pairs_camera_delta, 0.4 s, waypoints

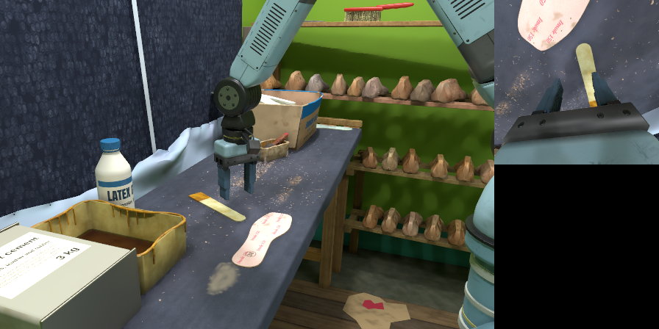R -24 60 942, -2 94 34, -83 18 -53, 56. Camera 403, 0 -95 -31

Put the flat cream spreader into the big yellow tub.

position x=-7 y=+21 z=-25 rotation rx=-1.9 ry=-4.9 rz=-2.5
